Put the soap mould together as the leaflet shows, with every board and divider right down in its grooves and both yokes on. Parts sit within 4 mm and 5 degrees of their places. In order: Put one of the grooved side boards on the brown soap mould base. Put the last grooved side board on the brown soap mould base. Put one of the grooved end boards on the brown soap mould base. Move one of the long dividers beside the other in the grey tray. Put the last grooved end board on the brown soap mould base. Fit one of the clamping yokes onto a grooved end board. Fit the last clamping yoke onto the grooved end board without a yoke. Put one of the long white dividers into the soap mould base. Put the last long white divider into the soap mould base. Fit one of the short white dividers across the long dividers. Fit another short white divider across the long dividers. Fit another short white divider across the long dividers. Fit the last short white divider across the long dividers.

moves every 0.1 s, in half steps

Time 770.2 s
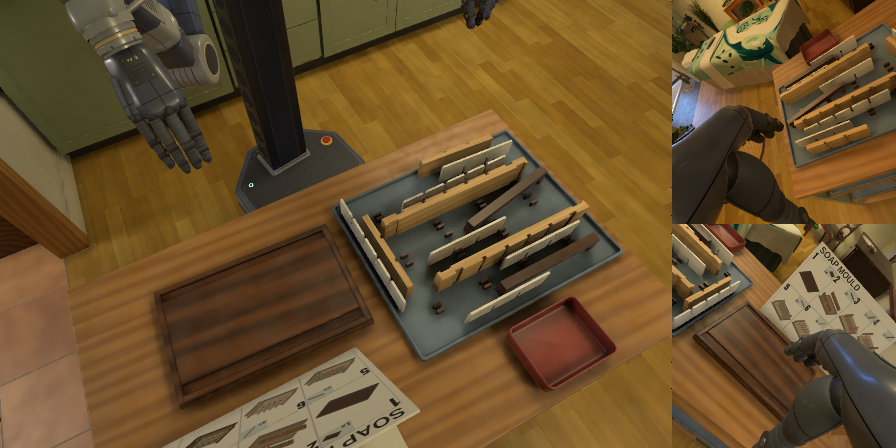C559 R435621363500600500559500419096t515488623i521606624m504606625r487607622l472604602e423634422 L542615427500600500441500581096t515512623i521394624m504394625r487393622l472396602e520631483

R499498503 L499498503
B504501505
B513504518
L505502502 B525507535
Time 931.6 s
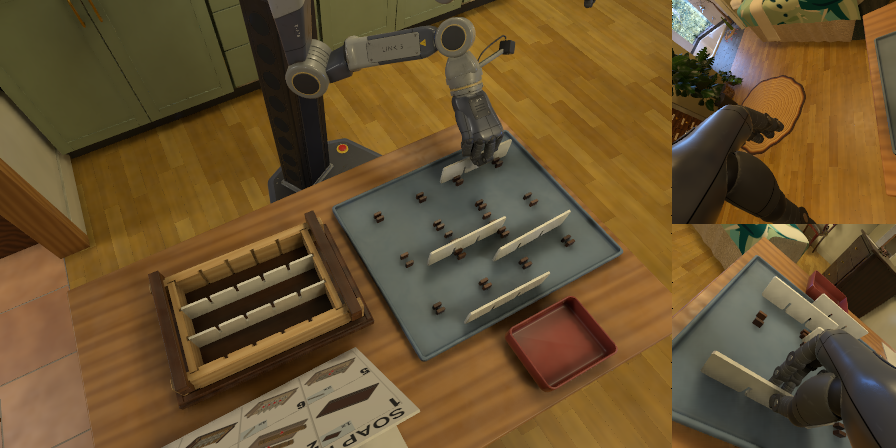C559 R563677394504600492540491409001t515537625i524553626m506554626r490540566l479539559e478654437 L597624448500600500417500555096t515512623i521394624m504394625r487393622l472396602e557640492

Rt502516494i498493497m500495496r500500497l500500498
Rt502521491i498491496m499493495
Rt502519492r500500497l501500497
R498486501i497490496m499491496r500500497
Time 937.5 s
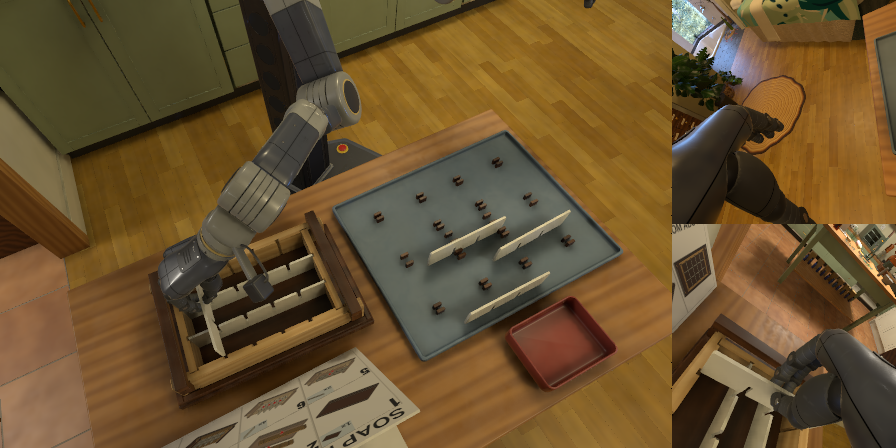C559 R439658311490600500408491463000t514539624i523553625m506554625r489542556l478542551e489636392 L597624447500600500417500555096t515512623i521394624m504394625r487393622l472396602e557640492

R500506504
R502508504
R502508499
R502506495
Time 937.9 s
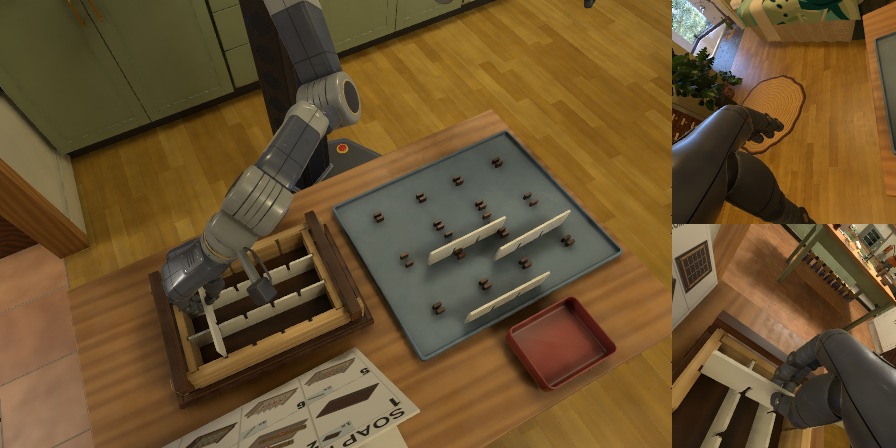C559 R439660311489599500408490463000t514539624i523553625m506554625r489542556l478542551e489636393 L597624447500600500417500555096t515512623i521394624m504394625r487393622l472396602e557640492

R501504497
R501506502
R500510504497500499500
R498508505495500498500
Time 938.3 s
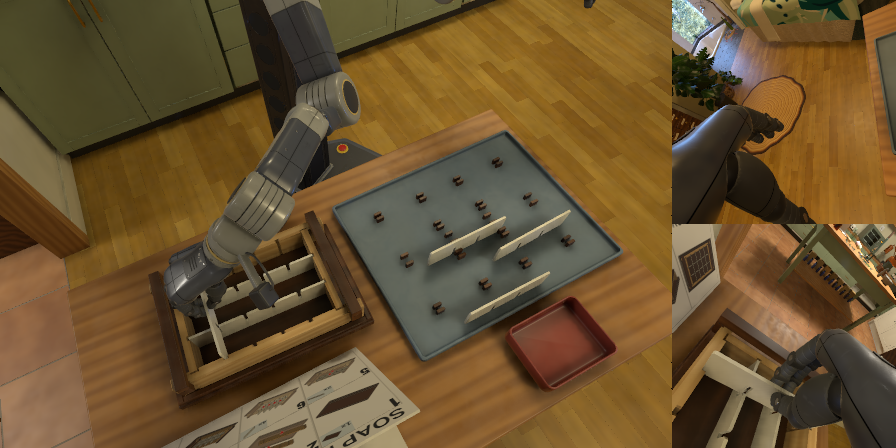C559 R440662310490599499408490463000t514539624i523553625m506554625r489542556l478542551e489637393 L597624447500600500417500555096t515512623i521394624m504394625r487393622l472396602e557640492

R496506506495500498500
R497508508495500498500
R499510507495500498500
R500510506
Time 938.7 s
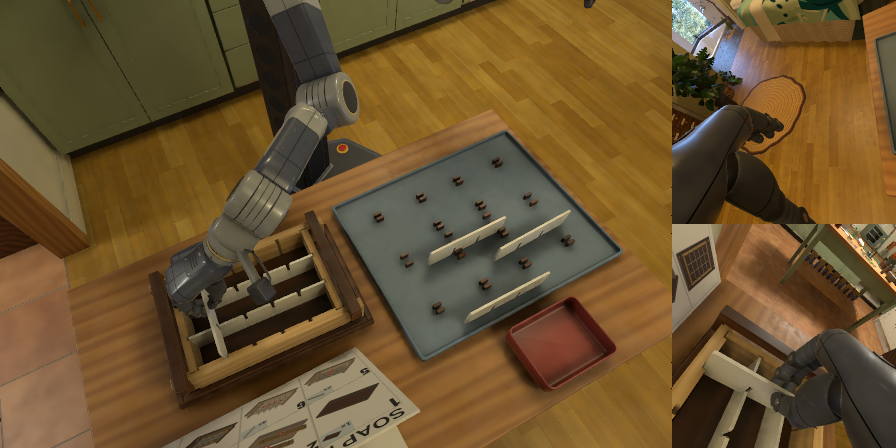C559 R439664311491600496407490464000t514539624i523553625m506554625r489542556l478542551e489639396 L597624447500600500417500555096t515512623i521394624m504394625r487393622l472396602e557640492

R500508504
R500510504
R500510504
R500510504
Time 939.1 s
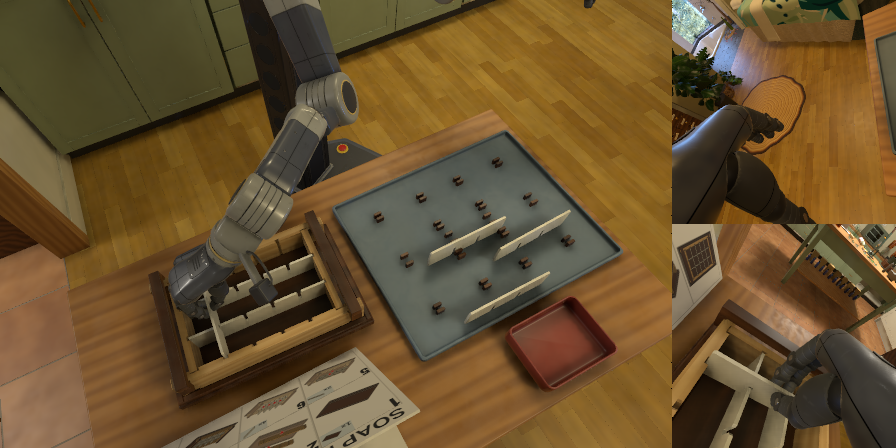C559 R439667311491600495407490464000t514539624i523553625m506554625r489542556l478542551e488640397 L597624447500600500417500555096t515512623i521394624m504394625r487393622l472396602e557640492

R499510503
R501510502t502517493m500491495r500501500
R502508504
R500508504
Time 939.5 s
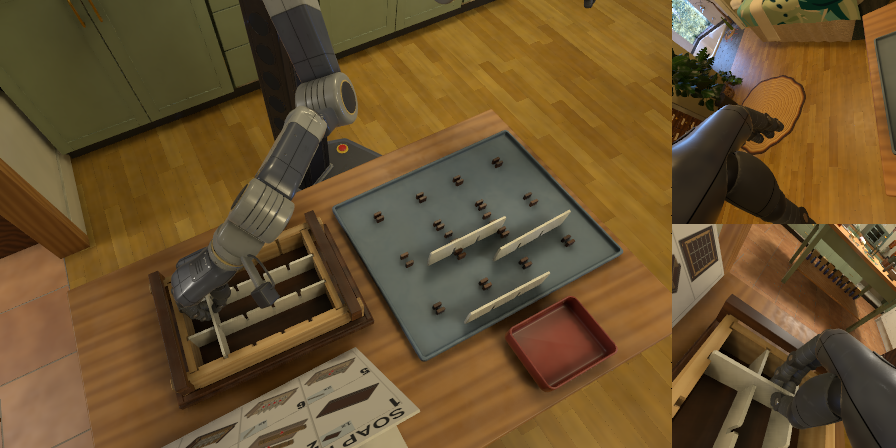C559 R439669311491600495407490464000t514540624i523553625m507554625r490543556l478542551e488640397 L597624447500600500417500555096t515512623i521394624m504394625r487393622l472396602e557640492

R501510502
R501510502
R501508502
R500508504
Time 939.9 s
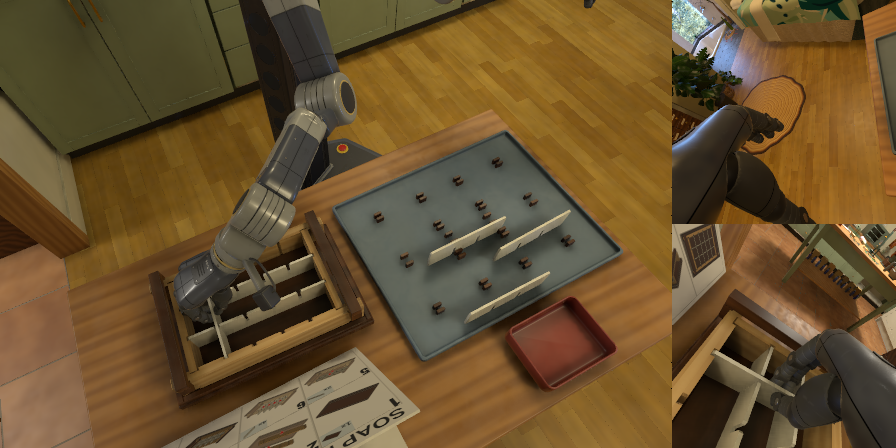C559 R439672311491600495407490464000t515540624i523553625m507554625r490543556l478542551e488640398 L597624447500600500417500555096t515512623i521394624m504394625r487393622l472396602e557640492

R500508504
R501504502
hold
hold
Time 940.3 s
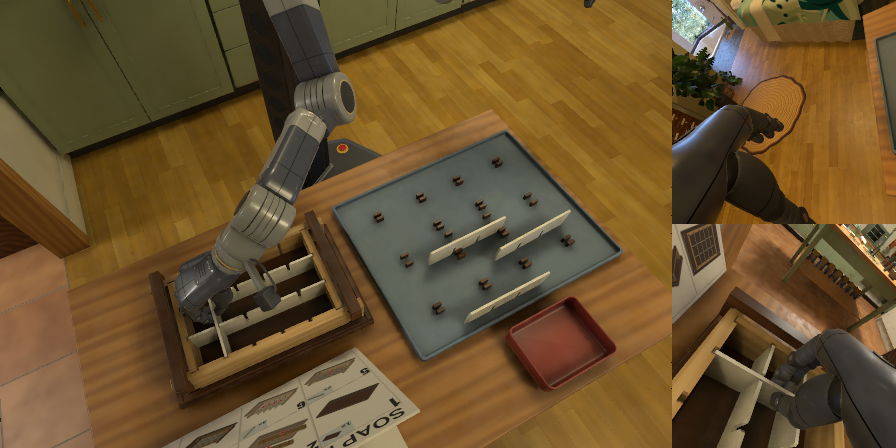C559 R439672311491599495407490464000t515540624i523553625m507554625r490543556l478542551e487641398 L597624448500600500417500555096t515512623i521394624m504394625r487393622l472396602e557640492

R501498502
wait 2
R499500503
R499498503
hold
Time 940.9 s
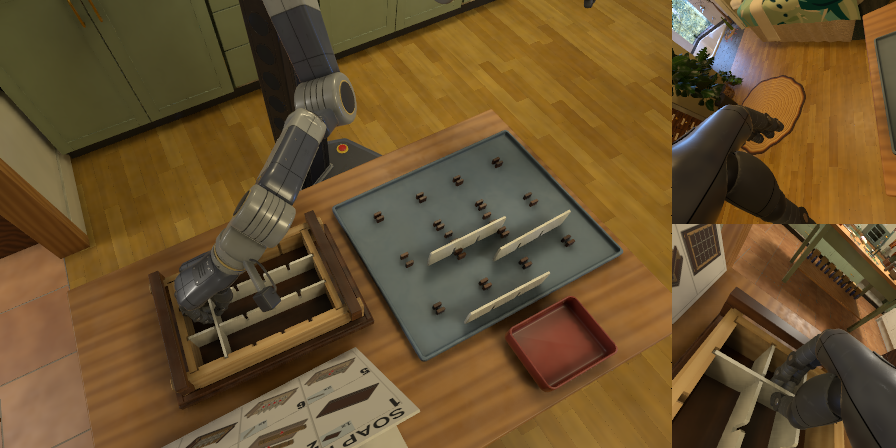C559 R439672311491600495407490464000t515539624i523553625m507553625r490543556l478542551e487641398 L597624447500600500417500555096t515512623i521394624m504394625r487393622l472396602e557640492

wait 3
Rt501509497i499495498m499495498
Rt500501500i500499500m500499500
Rt500499500i500502500m500501500
Rt500498500i500503500m500503500
Rt500497500i500504500m500504500
Rt500496500i500504500m500504500
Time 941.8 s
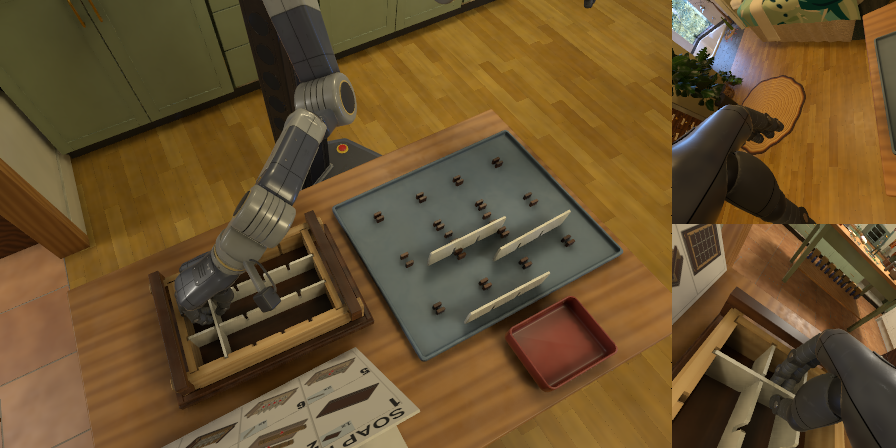C559 R439672311491600495407490463006t514536624i523557626m507557625r490543556l478542551e487641398 L597624447500600500417500555096t515512623i521394624m504394625r487393622l472396602e557640492

Rt500497500i500505500m500504500r500499502l500499501
Rr501497503l501497503
Rt501499500r500498506l501498505
Rm499501500r500499504
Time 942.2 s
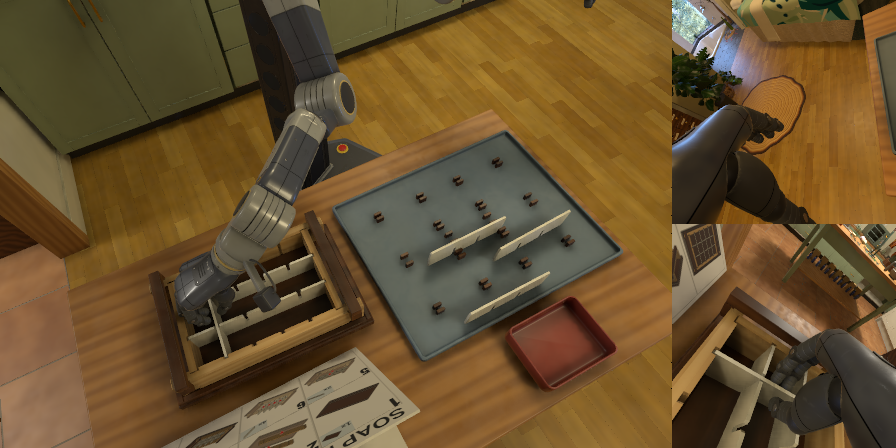C559 R439672311491600495407490464012t515534624i523561625m507561625r490540560l479539555e487641398 L597624447500600500417500555096t515512623i521394624m504394625r487393622l472396602e557640492

Rl500500502
Rr500500502l500501503
Rr500500502
Rr500500502
Rr500500502l500500501
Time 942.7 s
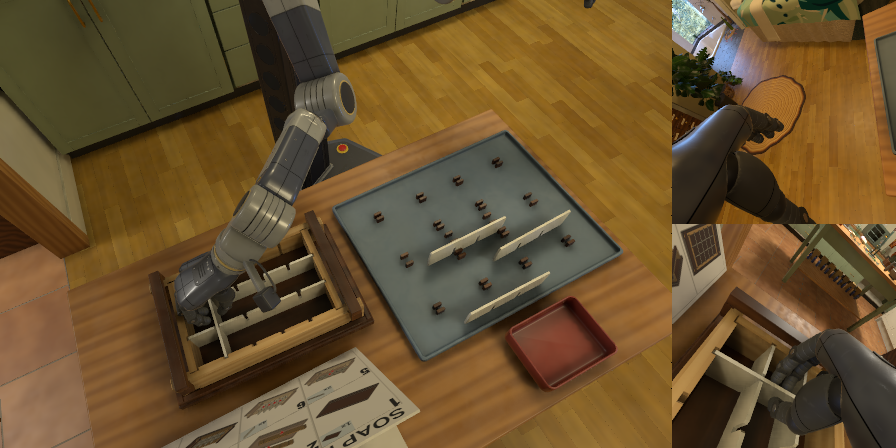C559 R439672311491600495407490464013t515533624i523561625m506561625r490540563l478540558e487641398 L597624447500600500417500555096t515512623i521394624m504394625r487393622l472396602e557640492

R499486503t500502500i500498500m500499500r500500502l501499501
R499468503t501507498i500496499m500497499r500500501l501499500
R502448504t500502499i500498499m500499499r500500501l501499501
R504434505500496500500t500498501i500501500m500500501r500500501
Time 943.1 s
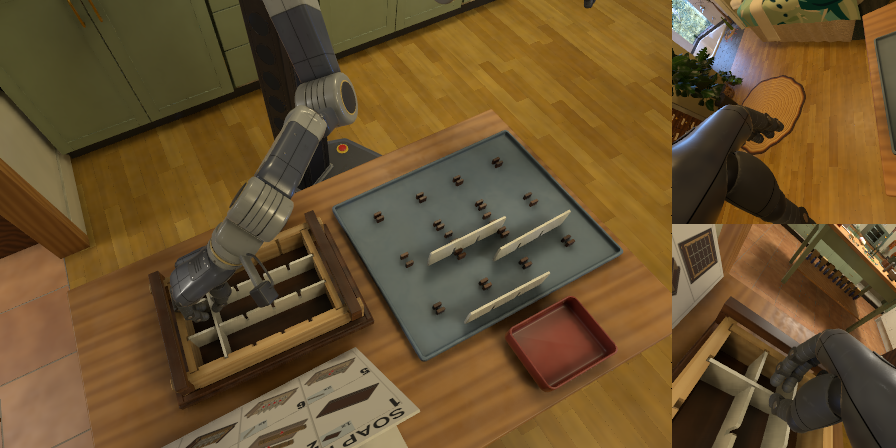C559 R439666311491600495407490464006t516538623i523558625m506559624r490540565l479539559e488639397 L597624447500600500417500555096t515512623i521394624m504394625r487393622l472396602e557640492

R526436511500488500500m500501501l500500501
R560450525500478500500
R586468533500472500500
R595484534502466499500
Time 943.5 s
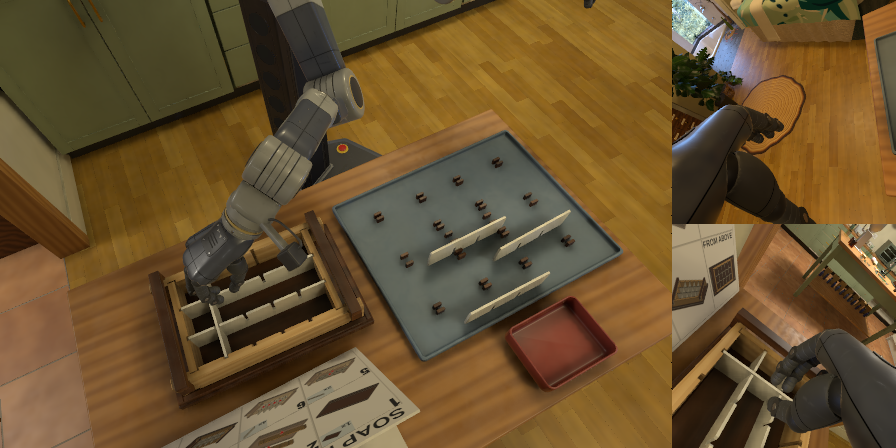C559 R451655315492599494414490450011t515534625i523560625m506560625r490540566l479539560e492641401 L597624447500600500417500555096t515512623i521394624m504394625r487393622l472396602e557640492

R596496531502464499500
R592502533500464500500
R588500533499464498500
R586496529501464497500
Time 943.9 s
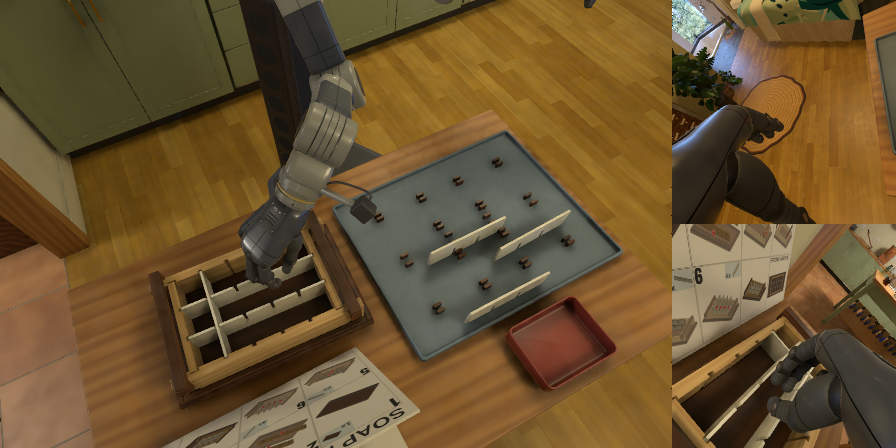C559 R472655321494599492431490428011t515534625i523560625m506560625r490540566l479539560e492646412 L597624447500600500417500555096t515512623i521394624m504394625r487393622l472396602e557640492

R583496528502464499500
R580498529502464499500
R578500530502466499500
R577500528500466500500
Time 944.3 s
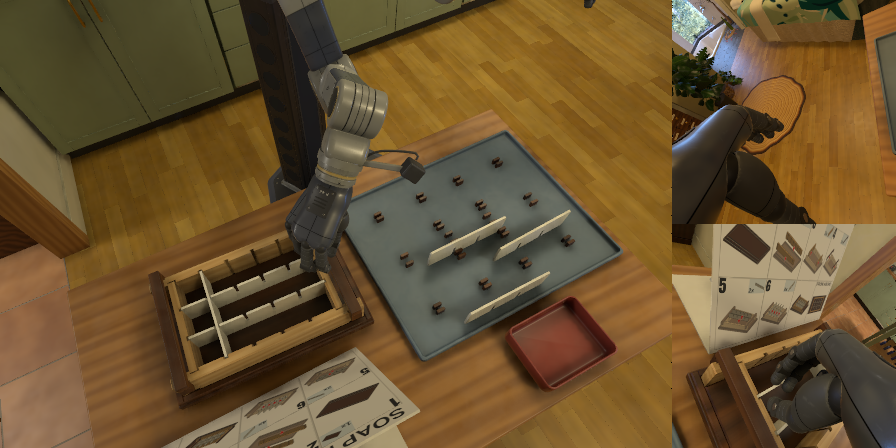C559 R490655327496600492453491412011t515534625i523560625m506560625r490540566l479539560e491649419 L597624448500600500417500555096t515512623i521394624m504394625r487393622l472396602e557640492

R577500528500464500500
R577502528502464499500
R580502529502464499500
R580498529499464498500
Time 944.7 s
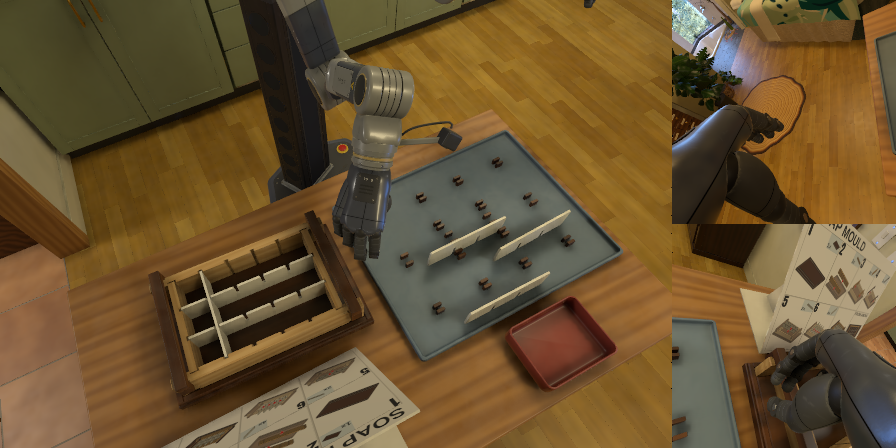C559 R508655333498600492478491403011t515534625i523560625m506560625r490540566l479539560e490650423 L597624448500600500417500555096t515512623i521394624m504394625r487393622l472396602e557640492

R580498529499464498500
R582498530500464500500
R587500531500464500500
R589500530502464499500
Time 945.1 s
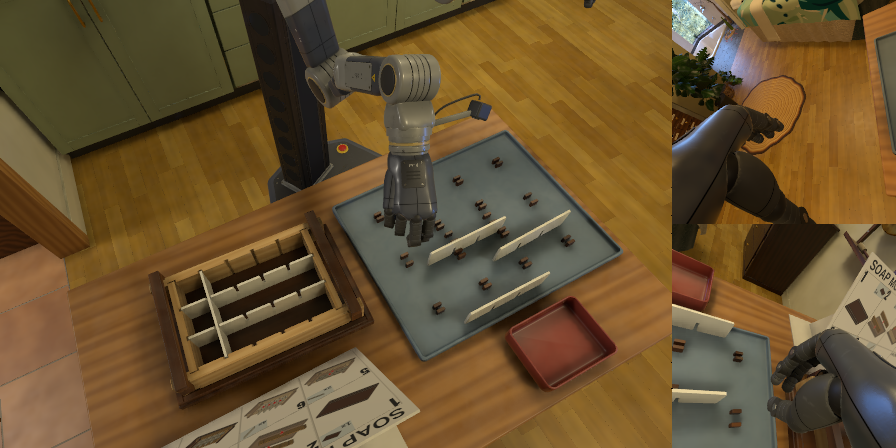C559 R527655339501600491506491401011t515534625i523560625m506560625r490540566l479539560e490650425 L597624448500600500417500555096t515512623i521394624m504394625r487393622l472396602e557640492

R590504529502464499500
R592510528500464500500
R583530526500466500500
R566554522499470498500
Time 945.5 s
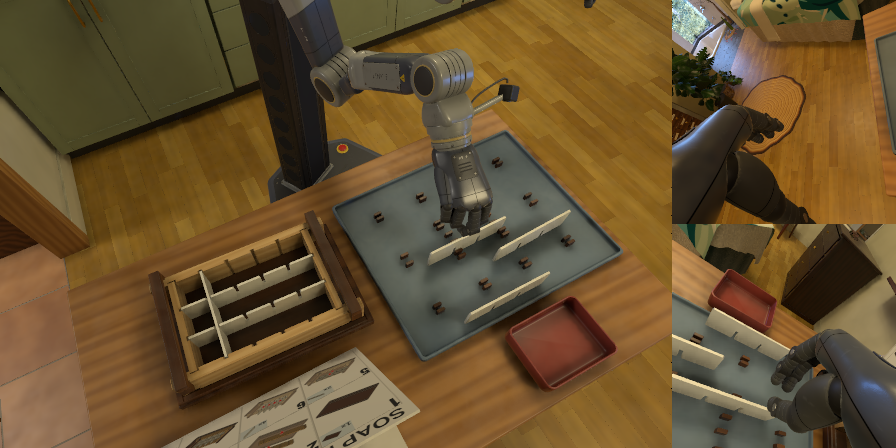C559 R547659345502600492532492406011t515534625i523560625m506560625r490540566l479539560e493649425 L597624448500600500417500555096t515512623i521394624m504394625r487393622l472396602e557640492

R539562516499476498500
R514550507499484498500
R500532500
R497514499500498500500
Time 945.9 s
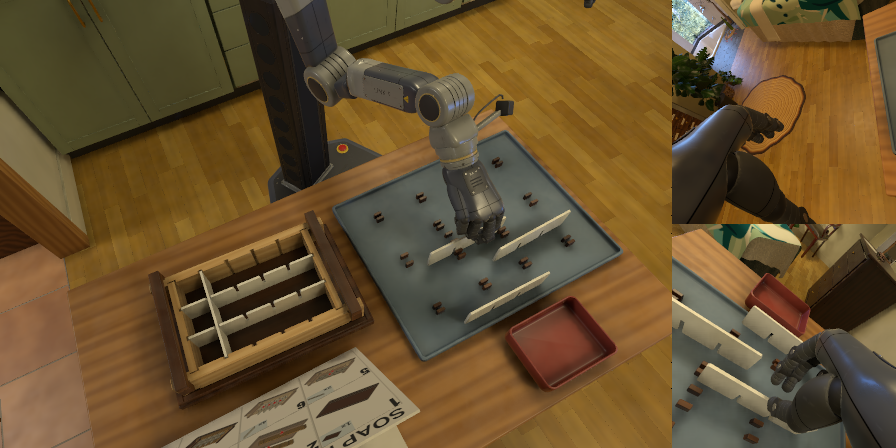C559 R552670347504600493544492411011t515534625i523560625m506560625r490540566l479539560e489651427 L597624448500600500417500555096t515512623i521394624m504394625r487393622l472396602e557640492

hold
R499498503
hold
R497502503
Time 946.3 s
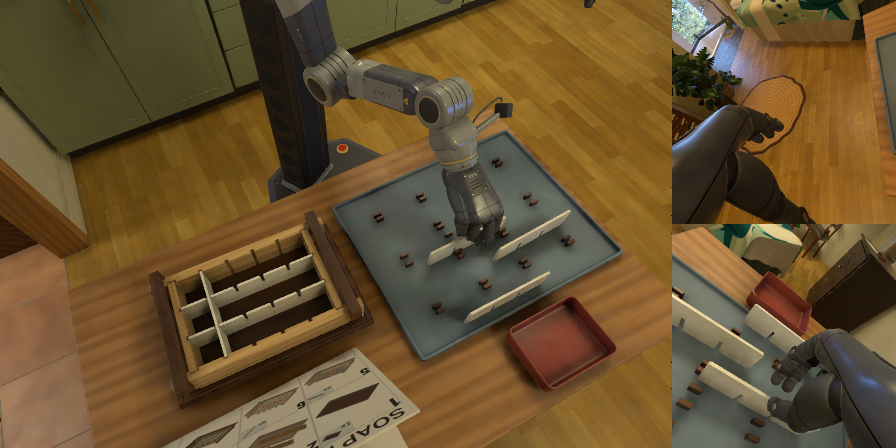C559 R552671347503600493544492411011t515534625i523560625m506560625r490540566l479539560e489651427 L597624448500600500417500555096t515512623i521394624m504394625r487393622l472396602e557640492

R495510504
R495520504
R497524503
R499522503
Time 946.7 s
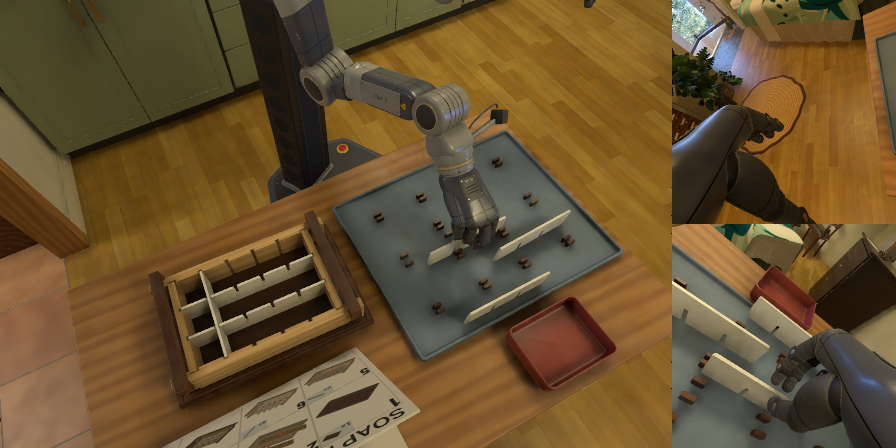C559 R552675347503600493544492411011t515534625i523560625m506560625r490540566l479539560e487652428 L597624448500600500417500555096t515512623i521394624m504394625r487393622l472396602e557640492

R498516501
R498508501499500498500
hold
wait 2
Rt500505500i500496500m500496500
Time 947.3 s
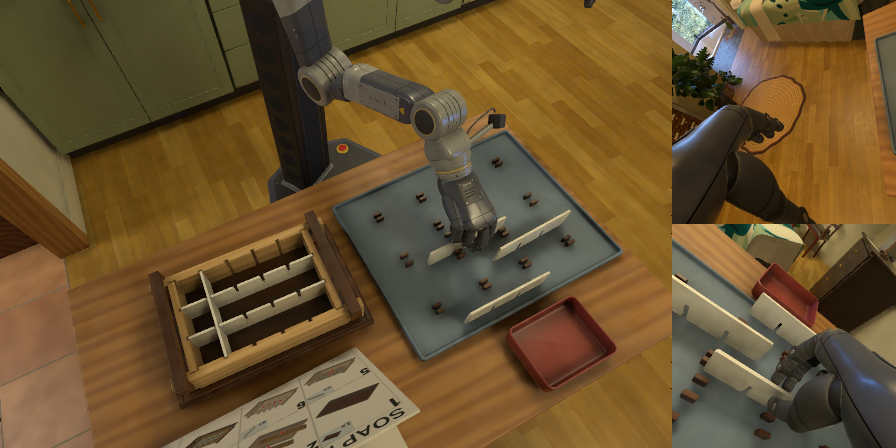C559 R552677347504600492544491411011t515534625i523560625m506560625r490540566l479539560e486652429 L597624448500600500417500555096t515512623i521394624m504394625r487393622l472396602e557640492

Rt500506500m500495500
Rt500506500i500495500m500495500
Rt500506500i500495500m500495500
Rt500501500i500495500m500499500
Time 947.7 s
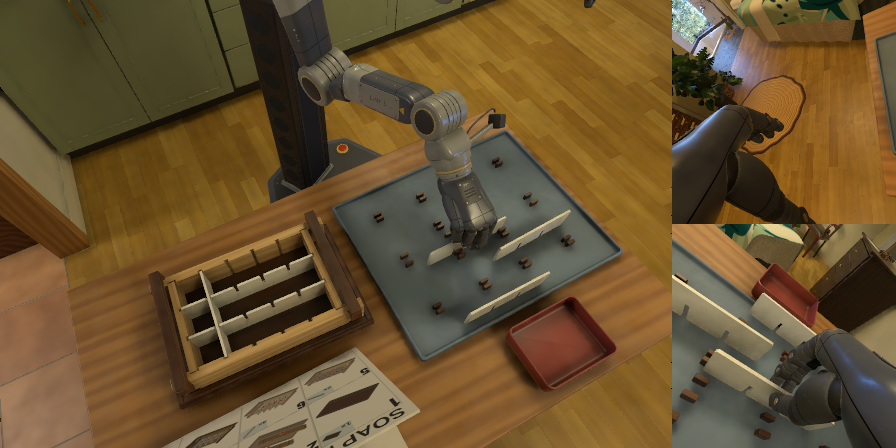C559 R552677347504600492544491411002t515539625i524555626m506555626r490540566l479539560e486652429 L597624448500600500417500555096t515512623i521394624m504394625r487393622l472396602e557640492

Rt500506498i500498499m500498499
Rt501514495i499496498m500495497r500500498l500500498
Rt502521491i498493496m499492495r500500497l501500497
Rt502522491i498491496m499490495
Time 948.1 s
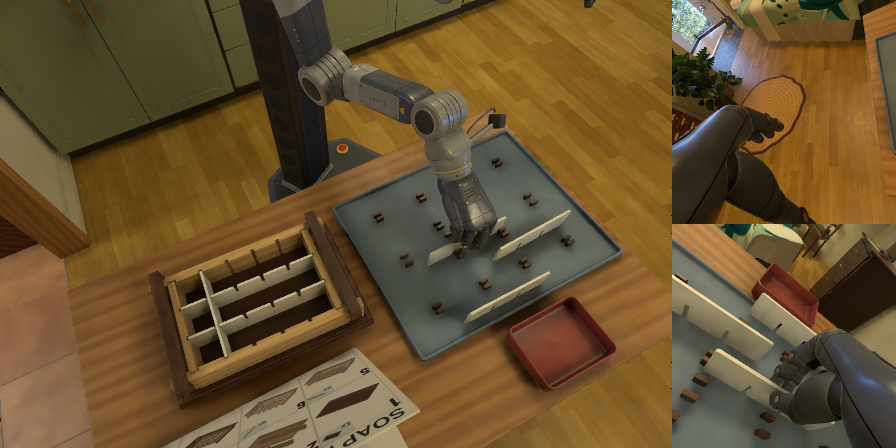C559 R552677347504600492544491411000t515541624i524555625m506555625r490540564l479539558e486652429 L597624448500600500417500555096t515512623i521394624m504394625r487393622l472396602e557640492

R499496503i498490496r500500497l501501497
R498478501t502520492r500500497
R500456500l500500498
R498440501r500500497l500500498
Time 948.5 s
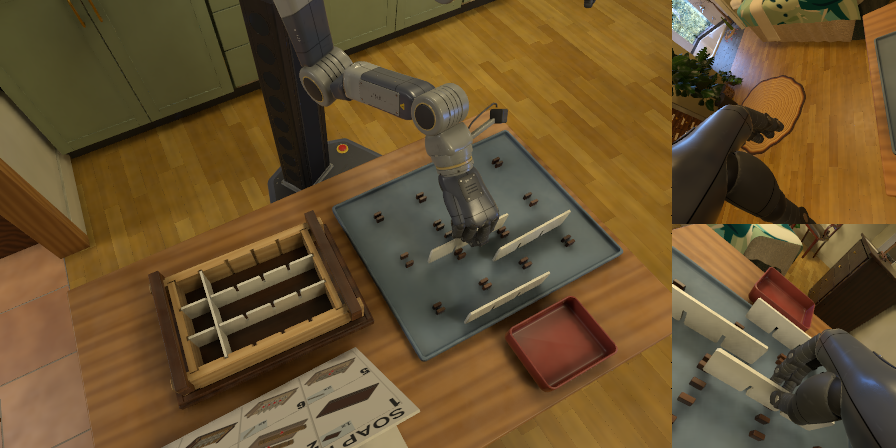C559 R552672347504600492544491411000t515541624i524555625m506555625r490540561l479540555e488652428 L597624448500600500417500555096t515512623i521394624m504394625r487393622l472396602e557640492

R496434502
R489426500500510500500r500501497l500501498
R479420496500522500500
R454428489500528500500
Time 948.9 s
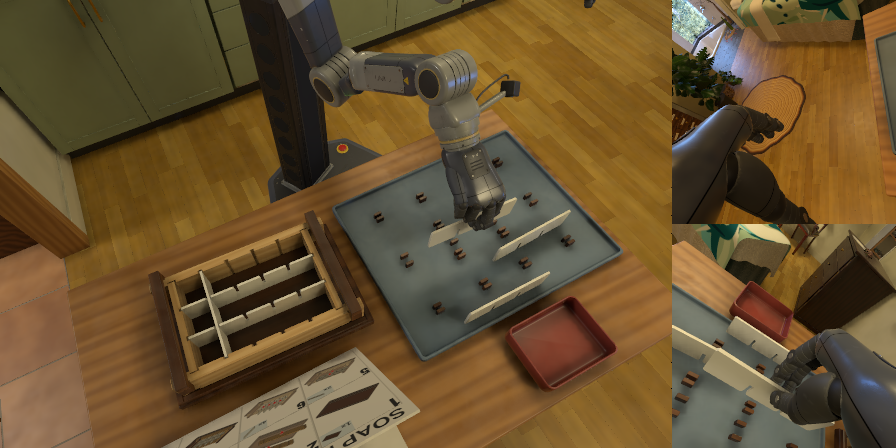C559 R549657347504600492537491408000t515541624i524555625m506555625r490541558l479541553e494649425 L597624448500600500417500555096t515512623i521394624m504394625r487393622l472396602e557640492

R429446482503534501500r500501499l500501498
R416470477503536501500
R413488474500536500500
R413496474498536501500r499501499
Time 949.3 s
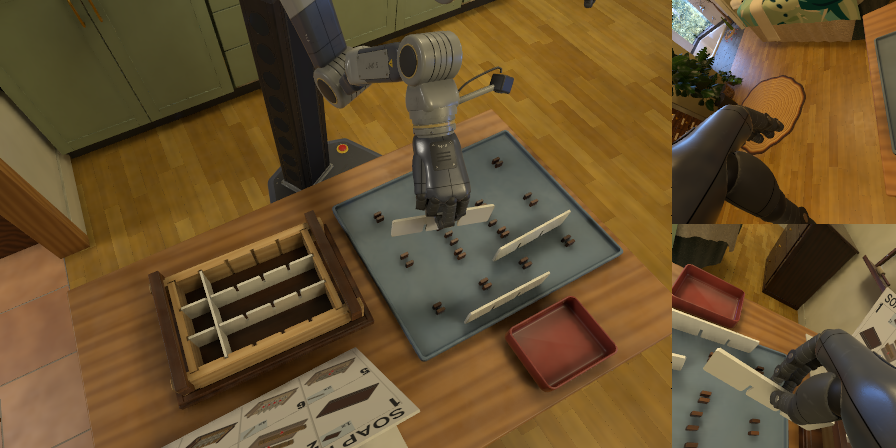C559 R532649342502600492512492401000t515541624i524555625m506555625r490542557l478542551e495648423 L597624448500600500417500555096t515512623i521394624m504394625r487393622l472396602e557640492

R415498477501536502500
R419498478501536502500
R423500478498536501500
R426500479498536501500
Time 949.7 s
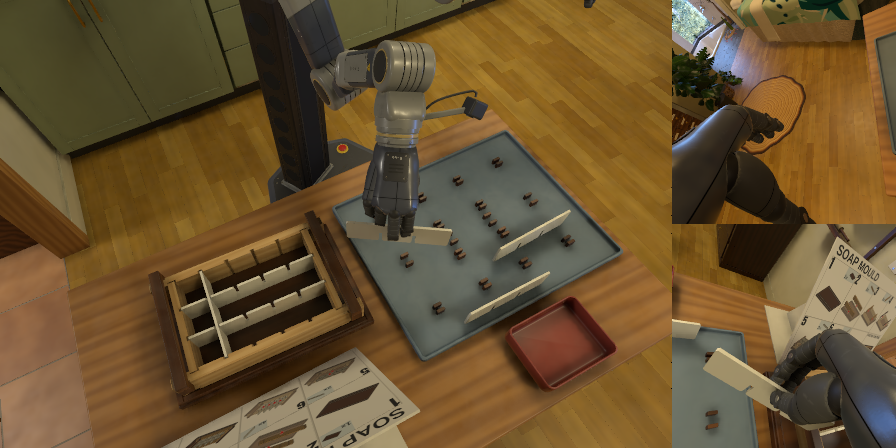C559 R515649336499600492484492402000t515541624i524555625m506555625r490542556l478542551e493649422 L597624448500600500417500555096t515512623i521394624m504394625r487393622l472396602e557640492

R426500479500536500500e510494492
R425500477500536500500
R425500477501536502500
R422500479501536502500
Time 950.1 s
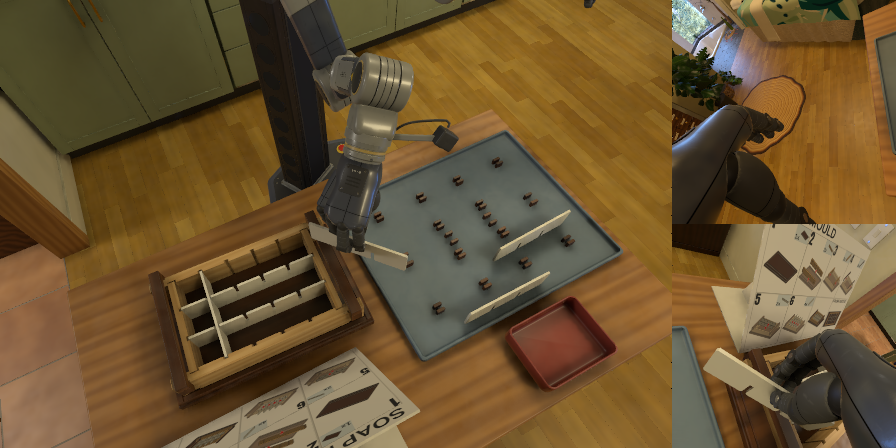C559 R498649331497600493458492410000t515541624i524555625m506555625r490542556l478542551e494647419 L597624448500600500417500555096t515512623i521394624m504394625r487393622l472396602e557640492

R421500477498536501500
R421498477498536501500
R421494477500536500500t503520492i497489496r500501499
R421496477500534500500
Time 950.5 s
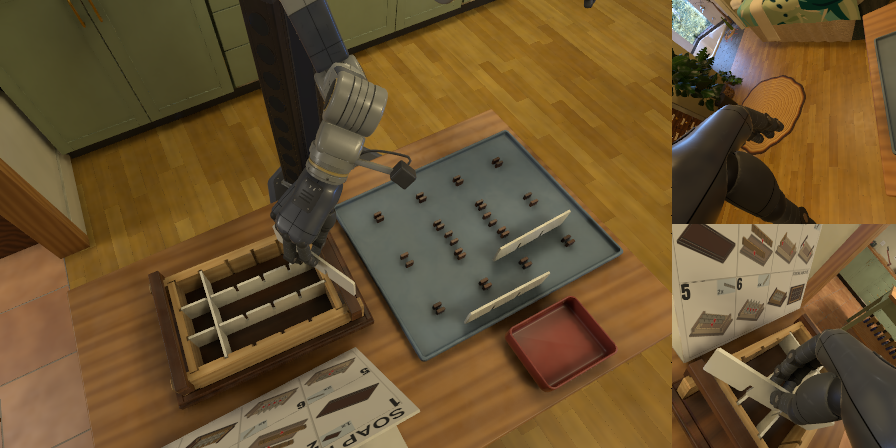C559 R481649325495600494435492425000t515541624i524555625m506555625r490543556l478542551e495645413 L597624448500600500417500555096t515512623i521394624m504394625r487393622l472396602e557640492

R419498478501534502500
R416498477501536502500
R413500474498536501500
R411512474498534501500
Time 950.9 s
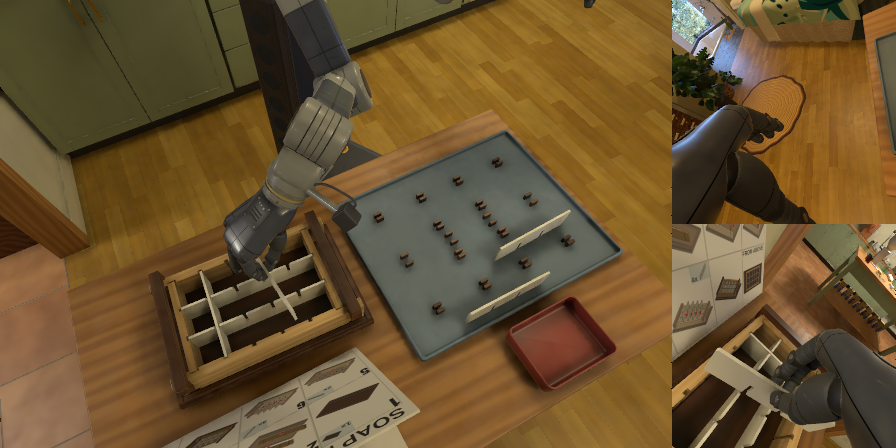C559 R462650319493600496417492445000t515541624i523554626m506554625r490543556l478542551e495641403 L597624448500600500417500555096t515512623i521394624m504394625r487393622l472396602e557640492

R419522478498530501500
R449530487498520501500
R479532496500510500500
R494520502
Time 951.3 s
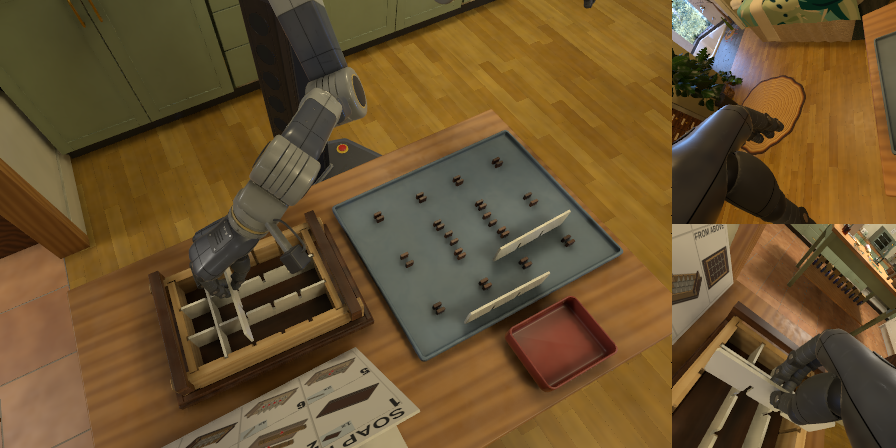C559 R450656316493600497409492459000t515541624i523554626m506554625r490543556l478542551e492639399 L597624447500600500417500555096t515512623i521394624m504394625r487393622l472396602e557640492

R499506503498502501500
hold
hold
hold
R501498502501498502500
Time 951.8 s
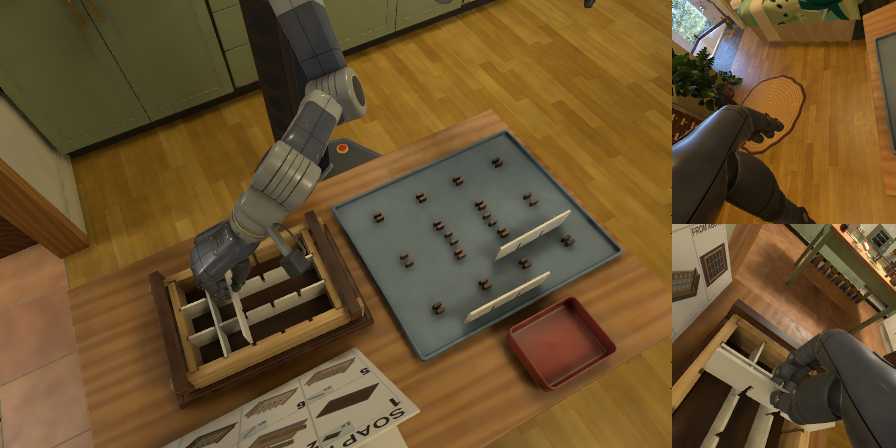C559 R450657316492600497409492460000t515541624i523554626m506554625r490543556l478542551e492640399 L597624447500600500417500555096t515512623i521394624m504394625r487393622l472396602e557640492

R503498503503498503500
R503498503504498505500
R503498501
R500504500501498502500
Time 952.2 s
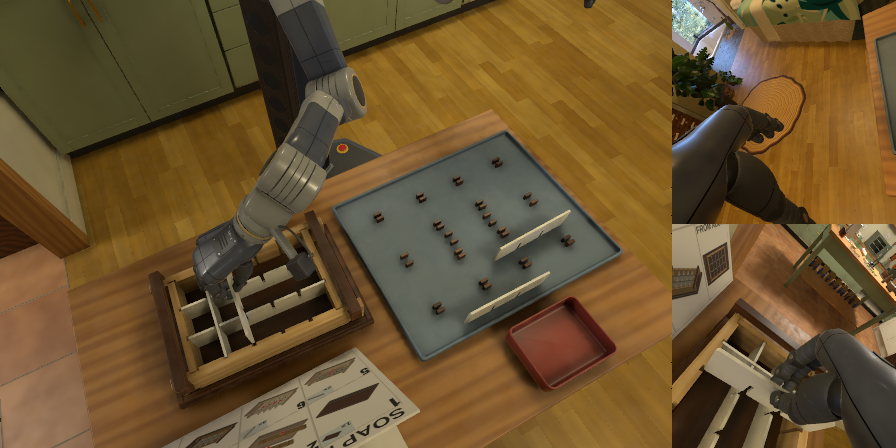C559 R451657316490599499410490458000t515541624i523554626m506554625r490543556l478542551e492639399 L597624447500600500417500555096t515512623i521394624m504394625r487393622l472396602e557640492

R499506503501500502500
R499508503
R501506497
R503506497
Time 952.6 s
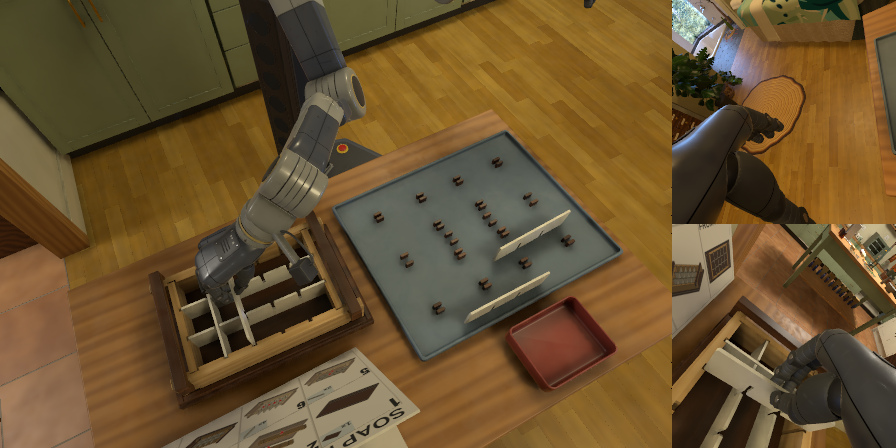C559 R451659315489599499410490458000t515541624i523554626m506554625r490543556l478542551e492640399 L597624447500600500417500555096t515512623i521394624m504394625r487393622l472396602e557640492

R502506499
R501508502
R498510505497500499500
R497510508495500498500
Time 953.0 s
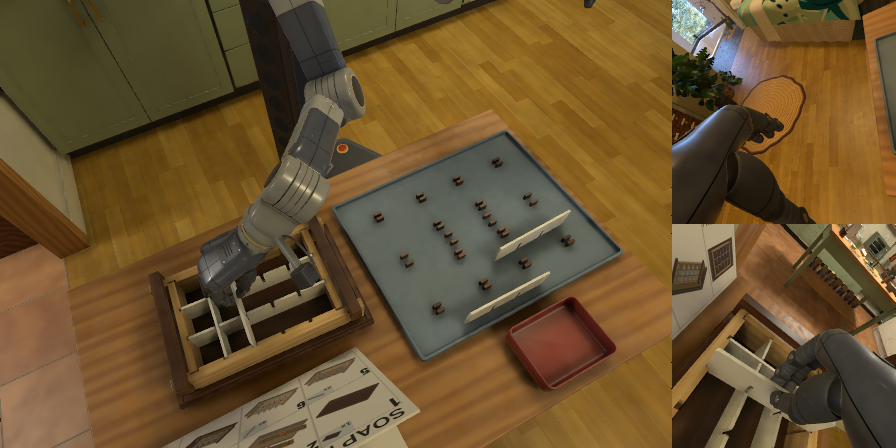C559 R451662315489599499410490459000t515541624i523554626m506554625r490543556l478542551e492640400 L597624447500600500417500555096t515512623i521394624m504394625r487393622l472396602e557640492

R498508510494500496500
R497508508
R498508505496500500500
R498510505
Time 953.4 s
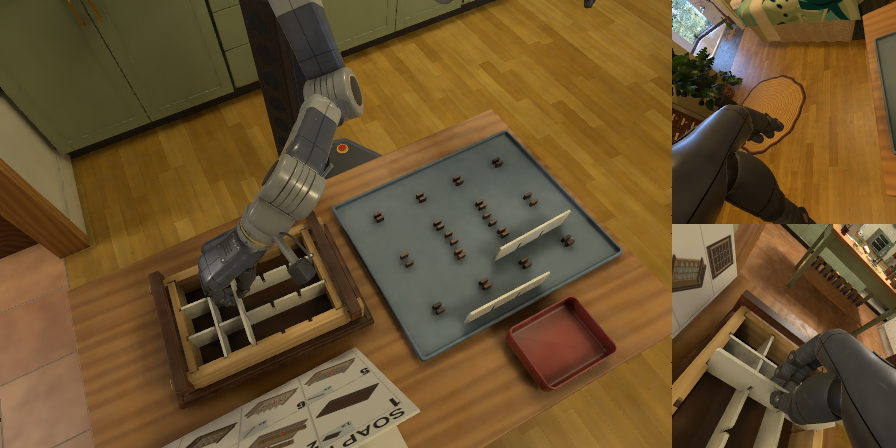C559 R451664315491599495409490459000t515541624i523554626m506554625r490543556l478542551e491642403 L597624447500600500417500555096t515512623i521394624m504394625r487393622l472396602e557640492

R500510504
R500508504
R500510504
R500510504
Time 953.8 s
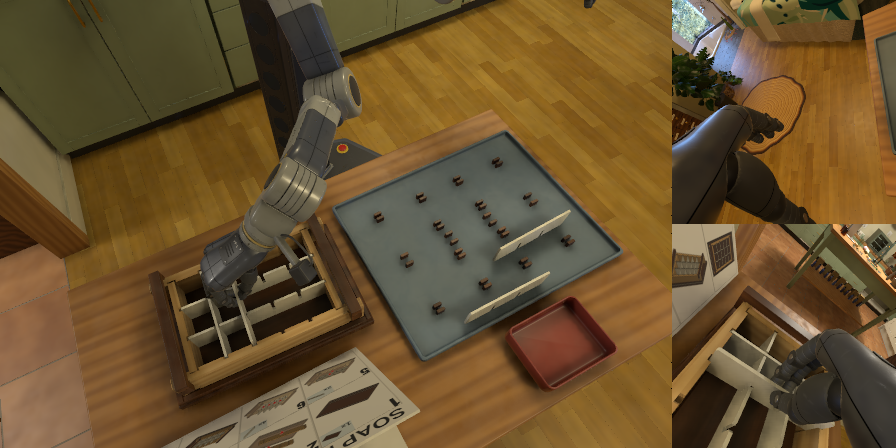C559 R451667316491599495409489459000t515541624i523554626m506554625r490543556l478542551e490643404 L597624447500600500417500555096t515512623i521394624m504394625r487393622l472396602e557640492

R499510503
R499510503t502519492i498489495
R500508504
R500508504
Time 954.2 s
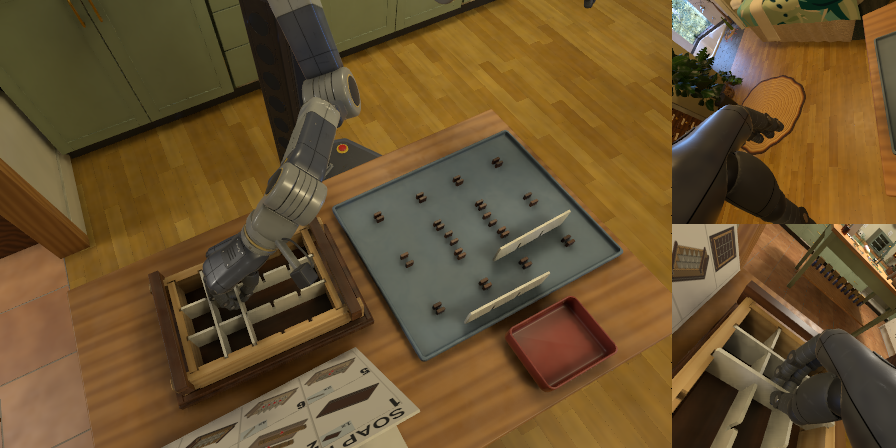C559 R451669316491599495409489459000t515541624i523554625m506554625r490543556l478542551e490644405 L597624447500600500417500555096t515512623i521394624m504394625r487393622l472396602e557640492

R499510503
R499510503
R499508503
R501508502
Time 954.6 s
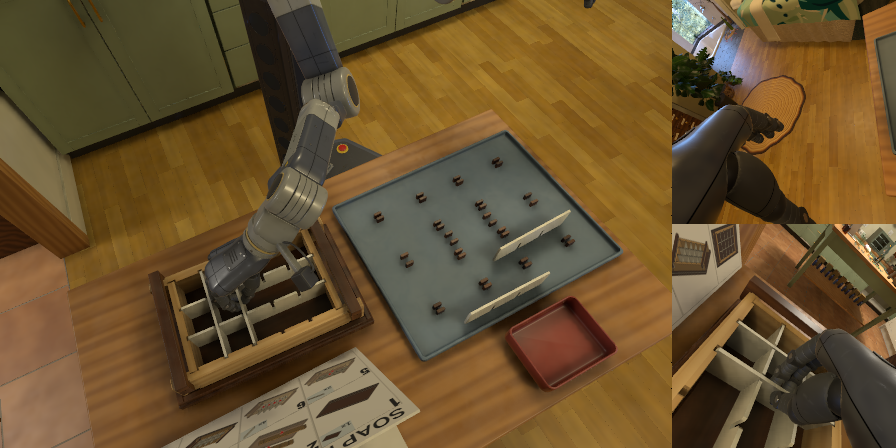C559 R451672316491599495409489459000t515541624i524554625m506554625r490543556l478542551e489644405 L597624447500600500417500555096t515512623i521394624m504394625r487393622l472396602e557640492

R501506502
hold
hold
hold
R498498501500500500500
